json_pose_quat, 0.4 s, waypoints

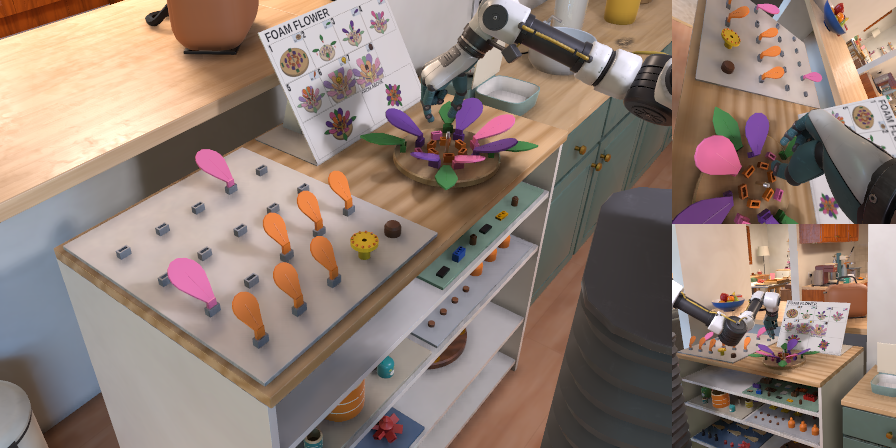R 488 -451 142, 4 -15 -99, 77 63 -6, 15, tips 15 26 124, 15 69 126, 7 43 74, -10 40 66, -22 39 60. Base. Camera 156 745 774, 35 -73 -59, -91 -42 -2
{"arm": {"position": [0.488, -0.451, 0.142], "rotation": [0.052, 0.423, 0.903, -0.059], "gripper": 0.015, "thumb": [0.015, 0.026, 0.124], "index": [0.015, 0.069, 0.126], "middle": [0.007, 0.043, 0.074], "ring": [-0.010, 0.040, 0.066], "little": [-0.022, 0.039, 0.060]}, "base": [0.000, 0.000, 0.000]}

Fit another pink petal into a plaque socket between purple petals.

{"arm": {"position": [0.487, -0.451, 0.142], "rotation": [0.052, 0.422, 0.903, -0.059], "gripper": 0.016, "middle": [0.006, 0.043, 0.074], "ring": [-0.010, 0.040, 0.065], "little": [-0.022, 0.040, 0.059]}, "base": [0.001, 0.001, 0.013]}
